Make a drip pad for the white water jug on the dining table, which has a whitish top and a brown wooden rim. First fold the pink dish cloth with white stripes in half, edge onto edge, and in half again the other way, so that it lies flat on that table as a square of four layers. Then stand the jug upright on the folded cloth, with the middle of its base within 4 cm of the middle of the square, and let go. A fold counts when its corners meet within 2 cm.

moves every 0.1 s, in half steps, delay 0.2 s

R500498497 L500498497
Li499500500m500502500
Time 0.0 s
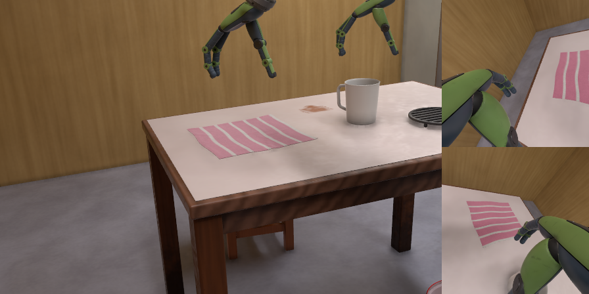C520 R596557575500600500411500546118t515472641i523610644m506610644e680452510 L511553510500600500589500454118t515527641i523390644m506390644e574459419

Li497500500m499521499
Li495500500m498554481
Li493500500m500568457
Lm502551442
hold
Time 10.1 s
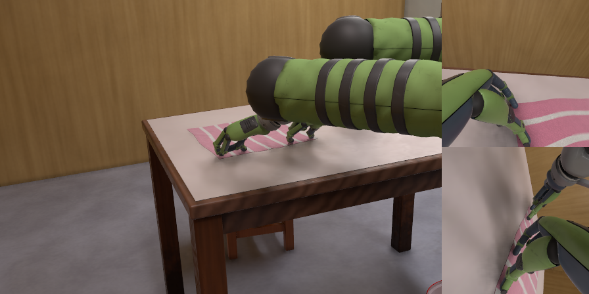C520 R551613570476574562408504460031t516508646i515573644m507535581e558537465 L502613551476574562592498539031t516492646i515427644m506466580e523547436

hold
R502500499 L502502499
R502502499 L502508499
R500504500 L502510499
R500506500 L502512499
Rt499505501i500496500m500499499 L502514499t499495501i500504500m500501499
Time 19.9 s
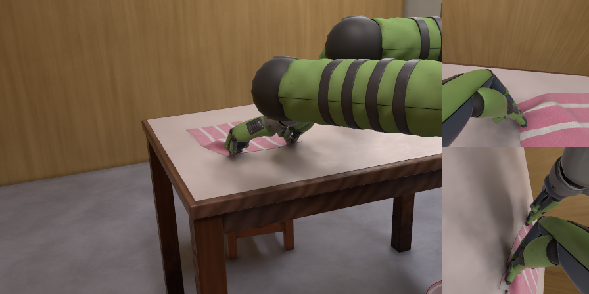C520 R542614567476574562408504460001t512523647i516538642m506540574e559535460 L506614553475574563592498539000t520464647i516452641m507464567e525547438

R511446466485504494500t504524499i504480488 L516448462485502494500t498472494i504524488
R512448460475504491500t503516500i502486493 L518448458477502490500t497480496i503518492m500500498
R514456463467502488500t503513500i502487494 L516456459470502488500t497488498i502512496m500499498
R514464463462502484500 L515462460466500486500e502470499
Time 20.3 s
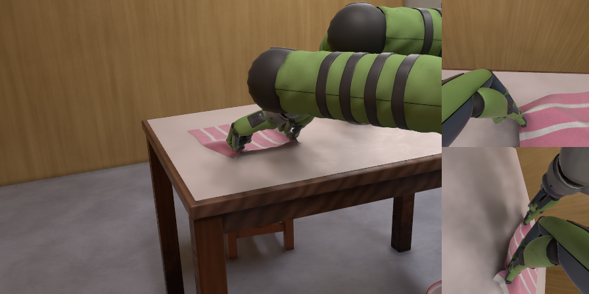C520 R544607562479579557408503462001t513523647i516539643m506539574e561526457 L509608548478579557592498538000t520464647i515452641m507464567e523540435

R518464458461502483500t502515500i501486492 L518464455466500486500t496486498i501513495
R522462444461502483500t501516500i499486492m500500497 L524462443466500486500t496487499i501512496
R526460433462502484500t501517499i500484491e521442501 L529460431466502486500t497486498i502513495m500501500
R529462424460502485500t502515500i503486493e521448494 L530462422466502486500t497481498i502516493m500501501
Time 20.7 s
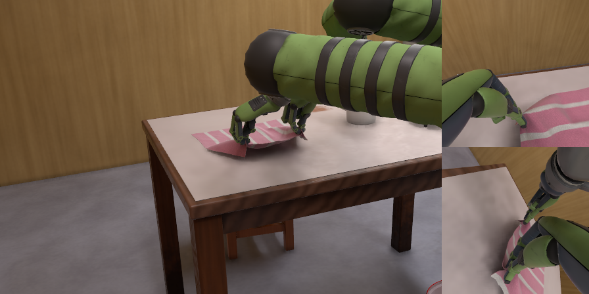C520 R547601554488592538407503462001t513523647i517539643m506540573e564513459 L512602539486590540592498538000t519465646i515452642m507463565e523534434

R532468421459502484500t502519499i503483490e521454494 L532468418466502486500t498477497i503519491
R534476420459502484500t503523499i504479488e519460498 L532476418466500486500t498474496i504522489e498448481
R534482420461500483500t503527499i505477486e518466496 L535482419467500488500t499471494i505525487e506430485
R535486419465500485500t503531498i505474484e517470492 L535484419470500488500t499467493i505527485e512416483
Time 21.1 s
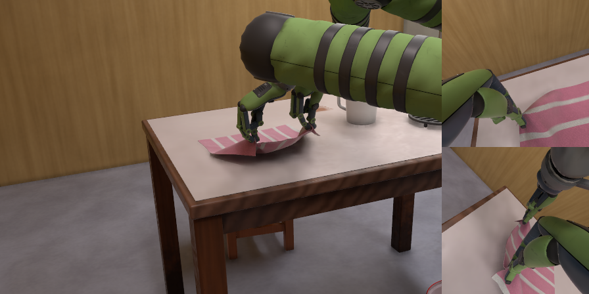C520 R552595540497599515407503463001t513523647i516539643m506540573e568504458 L518596525494598521593498537000t519465647i515452642m507464566e521527430

R535488416466500486500t504534497i506472481e516474488 L537486415473500488500e515416480
R534488414467502488500e516476485 L536488413473500488500e515420478
R535490416467502488500e516478485 L537488412474500490500e514432479
R535490416470502488500e516478485 L536490413474500490500e515438478
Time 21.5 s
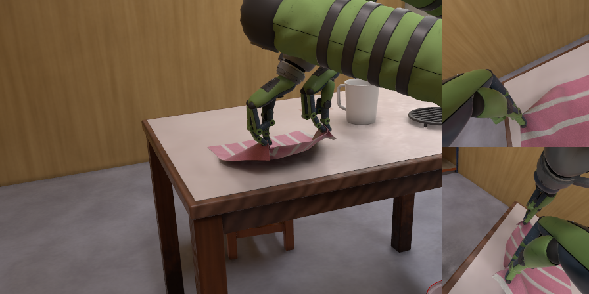C520 R559593524506600493407503462000t513525647i516539643m506540573e571499455 L524594509501600504593497538000t520464647i515452642m506464566e523512427

R534490420471500490500t504532496i506473482e516482485 L534490417477500490500e511452479
R531490430474500490500t503527497i505475484m501499497 L530490428478502492500e509462483
R525494442478500492500t503524498i504477486 L525492442481502492500e510468487
R519496457484500492500t503516499i503484491 L519494457485500494500e512472493
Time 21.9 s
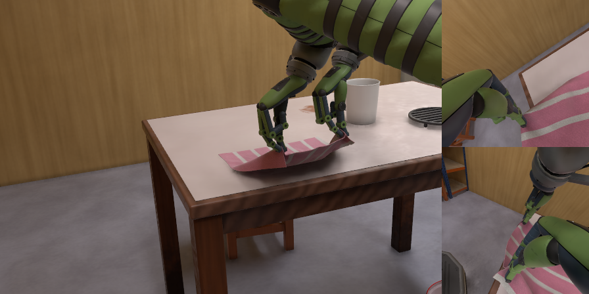C520 R565591508513596475407503462000t513525647i516540644m506540573e574495452 L531592493507599489593498538000t520464647i516452642m506464566e525502422

R513496472489500496500t502513500i502486493 L513496472t498473495i504523488m500499500e510478497
R509498485 L508498484t497481497i502517492m500499499e507488499
L503498495497500500500t497487498i502512495
hold
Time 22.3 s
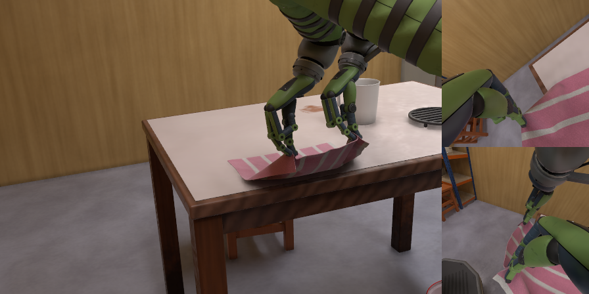C520 R569590500517593466407503462001t515524647i519540644m506540572e575494451 L534592485510598482593497538000t519464647i515452642m507464566e527497421

L502498499
Ri496487493m500499498
Lm500500501
hold
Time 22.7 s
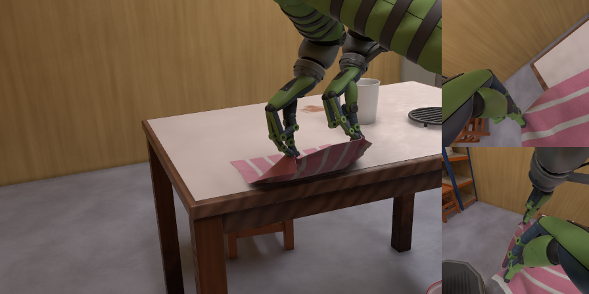C520 R569590500517592466407503462000t516524647i522539644m507540572e575494451 L534591485510598481593498538000t519465647i515452643m506463565e528497421

Ri494489493
Rm500499498
Rt501513500i496488493
Ri502486492
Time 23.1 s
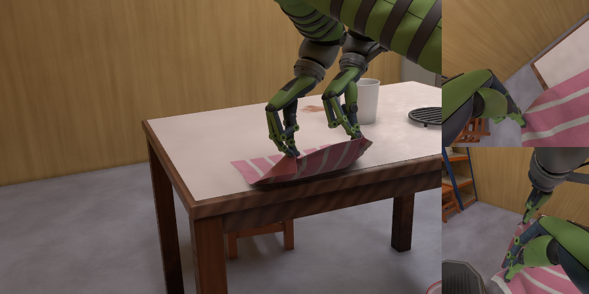C520 R569590500517592466407503462000t513525647i519540644m506540571e575494451 L534591485510598481593498538000t519465647i515452643m506464566e528497421

hold
hold
hold
hold
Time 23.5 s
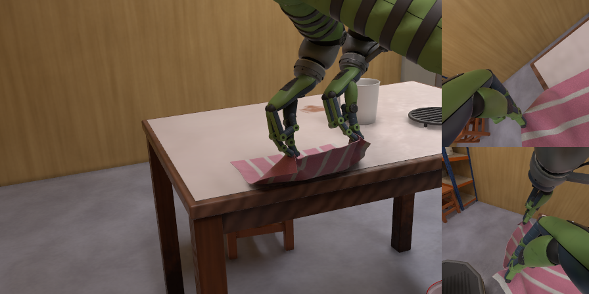C520 R569590500517592466407503462000t514525647i518540644m506539571e575494451 L534591485510598481593498538000t519465647i515452643m506464566e528497421

R499494506500502500500 L497492510
R497488515 L496484524503502500500
R495480529500504500500 L491474543503504500500
R492474545500504500500e504472543 L488466558504506502500
R487468561502506499500e510458561 L482462570504508502500
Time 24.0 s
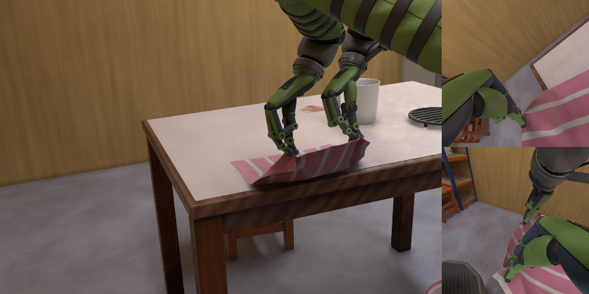C520 R568589502517592466407503463000t515525647i519540644m506539571e575493453 L533590488510598481593497537000t519465647i515452643m506464566e529497423

R483466575502508499500e507464571 L481464579506508501500
R480470585e496484572 L477472584506506501500
R478480589500506500500e485504578 L477480587504504502500
R477494590497504500500e477516584 L474494587
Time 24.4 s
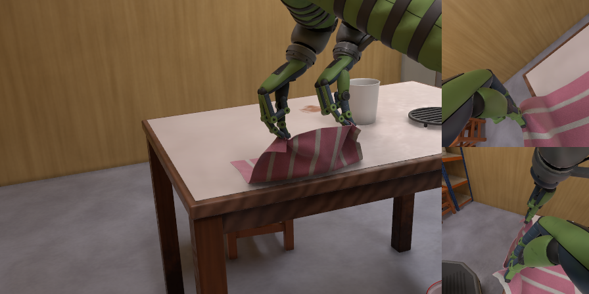C520 R565584513516592465406504467000t515525647i519540644m506539571e576487464 L530584501509598483594497533000t519465647i515452643m506464566e532499430

R474508590e477526590 L474508587t497483497i502515493
R473526585497500500500e474538590 L475526584t497485498i502514494
R475540578497500500500e474546587 L475540578t497481497i503517492
R478552569e475552578 L478554569t498477497i504520491
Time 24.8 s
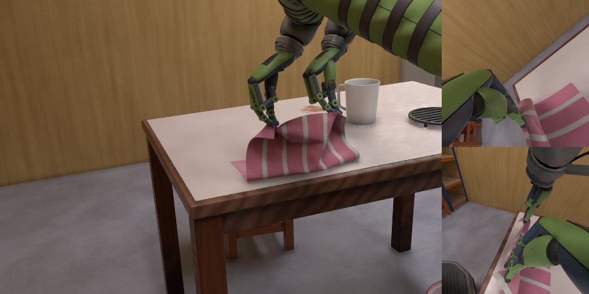C520 R561584529516592464405504469000t515525647i519540644m506539571e572491479 L525583517509598484595497532000t519465646i515452642m507464566e538507441

R482560561e477554571 L482560561t498474496i504523489
R484560548e482550558 L484560548t499470494i505525486
R489554537e486544547 L487554536t499467493i505528484
R491542525e489536531 L491542525t498474495i504523488
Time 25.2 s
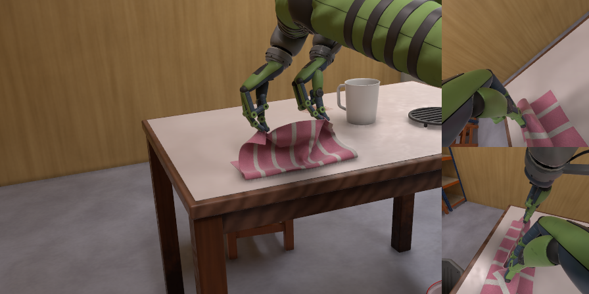C520 R557593542516591462405504468000t515525647i519540644m506539571e568500492 L521593529509598484595497532000t519464647i515452643m507464566e545519452

R496530514 L494530515t497482497i502516492m500500499
R498514507 L498514507t497486498i502513495
hold
hold
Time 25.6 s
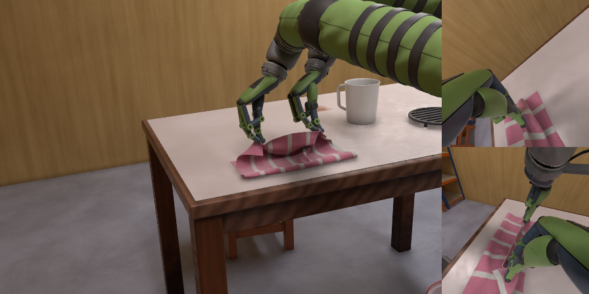C520 R555601546516591462405504468000t515525647i519540644m506539571e566505497 L519601534508598484595497532000t519465646i515452643m507463566e548526456

R500498497 L500498497
Lm500500501
R502496496 L502496496
R503486488 L504488489
R507474477 L508474478
R511458463 L511458463
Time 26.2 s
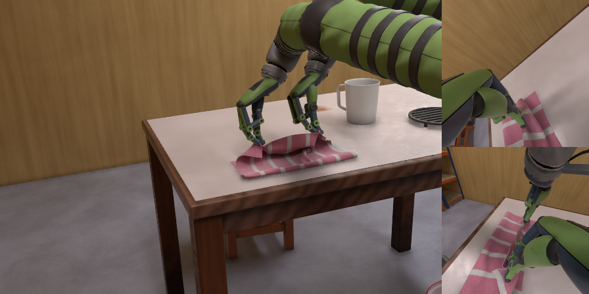C520 R555601547516591463405504469000t515525647i519540644m506539571e567505497 L519601534508598484595497532000t519465646i515452643m507463566e547525456

R517446454e511462453 L516446452
R519440444e514458443 L517442444500502500500
R520444435e517458438 L520442438t498484498i503515493
R522452431e519458437 L522450431t497486498i502513494
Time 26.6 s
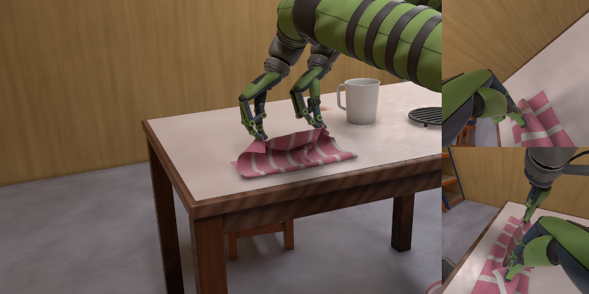C520 R557594540516591463405504469000t515525647i519540644m506539571e569498489 L521594528508598484595498532000t519465646i515452643m507463566e542515449

R524460430e519464437 L523460429e464452439
R522472434e517474441 L521474433
R518482442e514482450 L520484441t497482498i503516493
R515490455e510488464 L515490455t497483498i503515493
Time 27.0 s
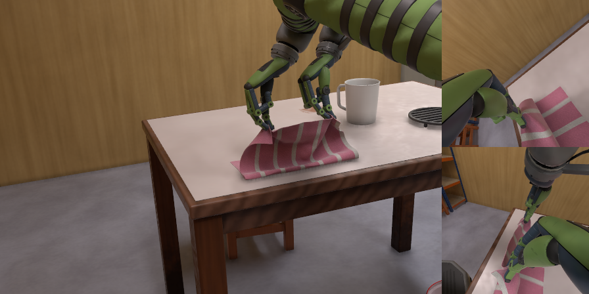C520 R561586529516592463405503469000t515525647i519540644m506539571e572491477 L525586516507599485595498531000t519465646i515452643m507463566e536505438

R512494467 L512494467t497485498i502513494
R506502485 L507500487
R500508503 L500508503i503513494
R493520521 L493520521
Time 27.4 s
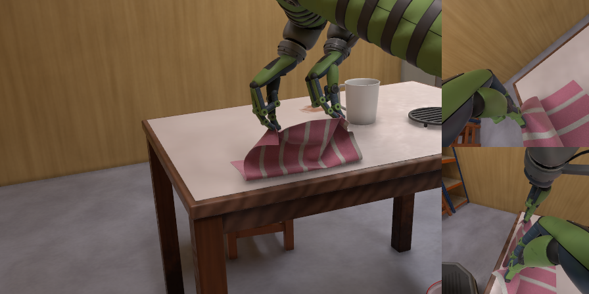C520 R563584521516591463405504469000t515525647i519540644m506539571e574489471 L527584509508598485595497531000t519465646i515452643m507463566e534502433

R490530533 L490530533
R487538541e477536549 L488538543
R486544547e475542553 L484544548
R484548551e475546558 L484548551
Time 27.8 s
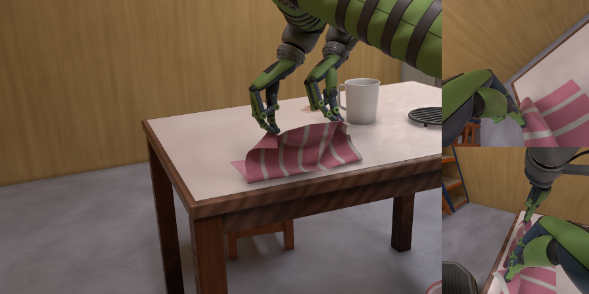C520 R562588525516591463405504469000t515525647i519540644m506539571e571492477 L526588513508598484595497531000t519465646i516452643m506463566e535507438

R483548552e479546560 L484548551
R484548554e480546559 L484548551
R484548551e483548556 L484548551
R484546551e487544554 L484546551
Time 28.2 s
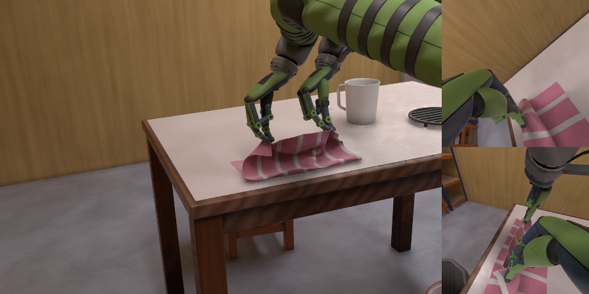C520 R559597534516591462405504468000t515525647i519540644m506539571e567500487 L523597522508598484595497531000t519465646i516452643m506463566e539516447

R484546548e488546553 L484546548
R486540544e492542547 L485540542
R487534536 L487534536
R491524527 L493524526
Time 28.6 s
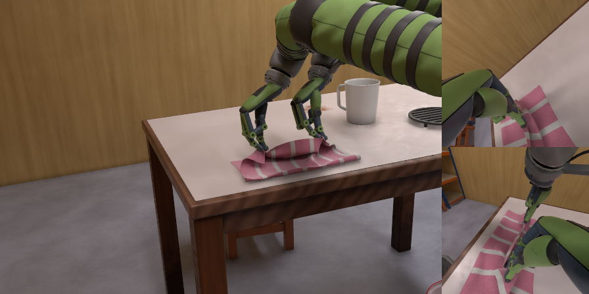C520 R556606544516591462405504468000t515525647i519540644m506539571e565508497 L520606531508598484595497531000t519465646i516452643m506463566e545527455

R494516518 L494516518
R497508510 L497508510
hold
L502500499503500500500
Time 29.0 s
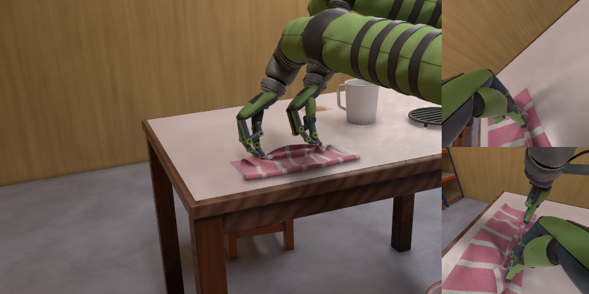C520 R554610549516591462405504468000t515525647i519540644m506539571e565511501 L518610536508598484595497531000t519465646i516452643m506463566e550533459

hold
hold
hold
R500498497490500497500 L502498496498500501500
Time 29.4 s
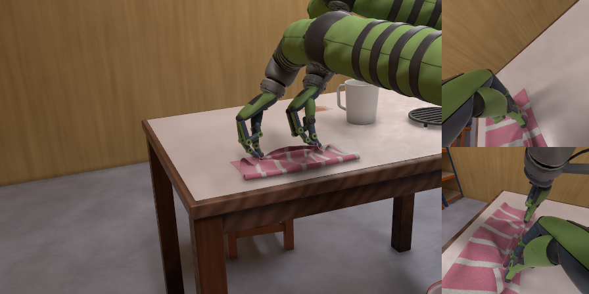C520 R554611549516591463405504469000t515525647i519540644m506539571e565512501 L518611537508599485595497531000t519465646i516452643m506463566e550533459

R500500497482502494500 L502498493497500500500
R503502498473502491500e510514551 L504500492494500499500
R502504496470502491500e518506565 L503500490
R503504498467500490500e527500576 L503500490494500499500
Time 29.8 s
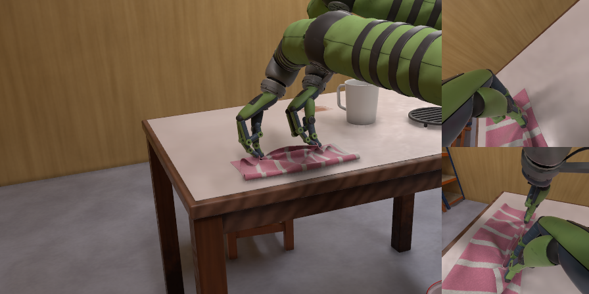C520 R554611549518588456405504469000t515525647i519540644m506539571e565513506 L518611536508598484595497531000t519465646i516452643m506463566e550533459

R502502496470500491500e528500574 L503500490494500499500
R502500499474502493500e524504560 L504500492
R500500497479502493500e519506546 L502498493496498498500
hold
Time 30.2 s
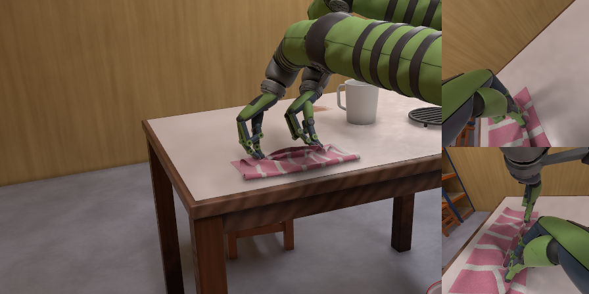C520 R555611547523577440405503468000t515525647i519540644m506539571e570513518 L519611535509598480595498531000t519465646i516452643m506463566e551534460

L502498496
hold
hold
hold
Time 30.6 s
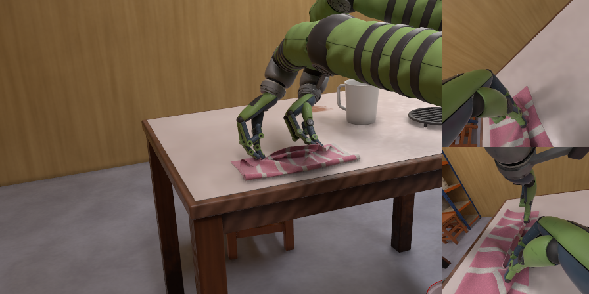C520 R555611547524572435405504469000t515525647i519540644m506539571e571513521 L519611535510597479595498532000t519465646i516452643m506463566e551535460

hold
hold
L501498494
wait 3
R504488489 L504488489
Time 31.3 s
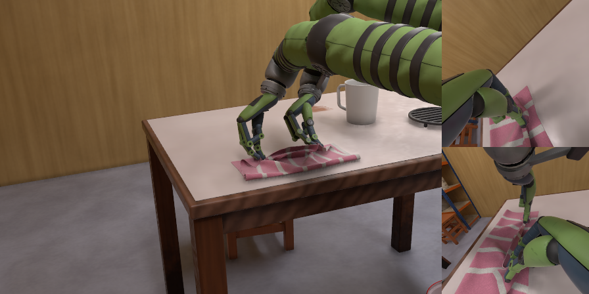C520 R555611547524572435405503469000t515525647i519540644m506539571e571513521 L519611534510597479595498532000t519465646i516452643m506463566e551534460

R507478479 L507476479
R511464466 L510462467
R513456459 L513456459502502499500
R516454452500498500500 L517454451
R517458448e503458459 L517458448e458450454
